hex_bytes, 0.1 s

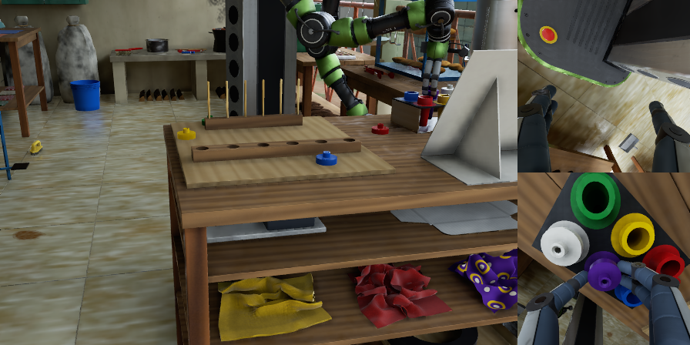R 506 279 1530, -4 100 -1, -44 -3 -90, 39, tips 0 -29 145, 12 27 147, -12 29 147. L 270 655 1980, -34 91 23, -76 -41 51, 126, tips 0 75 145, 12 -74 147, -12 -74 146. Base. Camera 1179, 0 33 94, 100 -1 0

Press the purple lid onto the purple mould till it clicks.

7F88087AF800800800A428007EB801800814804800815804800800800800800800000800800800800800800800800800800800800
